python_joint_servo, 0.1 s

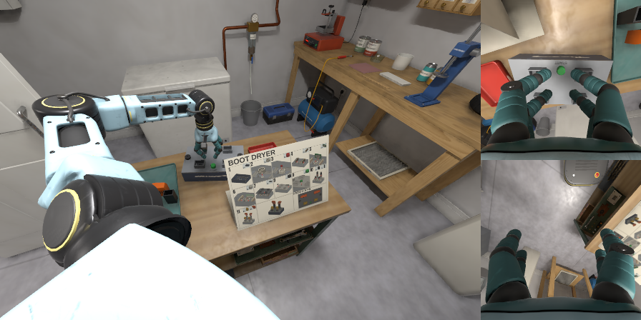R joints -11 131 25 120 -50 79 129, 381 -260 413, 0 0 -100, 0 100 0, 112, tips 19 -66 131, 19 66 131, -19 66 131, -19 -66 131. L joints -55 91 41 101 -93 76 146, 397 479 194, 0 1 -100, -70 71 0, 27, tips 19 22 131, 19 -22 131, -19 -22 131, -19 22 131. Torso joints 805. Base. Head 42 48. Camera 111 54 704, 50 45 -74, 67 -74 0
right.servo_j([-0.189, 2.292, 0.438, 2.089, -0.865, 1.371, 2.250])
right.gripper.move(0.112)
right.move_thumb(0.019, -0.066, 0.131)
right.move_index(0.019, 0.066, 0.131)
right.move_middle(-0.019, 0.066, 0.131)
right.move_ring(-0.019, -0.066, 0.131)
left.servo_j([-0.954, 1.583, 0.711, 1.762, -1.617, 1.329, 2.553])
left.gripper.move(0.027)
left.move_thumb(0.019, 0.022, 0.131)
left.move_index(0.019, -0.022, 0.131)
left.move_middle(-0.019, -0.022, 0.131)
left.move_ring(-0.019, 0.022, 0.131)
torso.move(0.805)
base.move(0.000, 0.000, 0.000)
head.move(0.734, 0.839)

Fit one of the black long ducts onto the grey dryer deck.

right.servo_j([-0.187, 2.291, 0.438, 2.090, -0.866, 1.371, 2.251])
left.servo_j([-0.948, 1.581, 0.706, 1.763, -1.619, 1.329, 2.553])
torso.move(0.806)
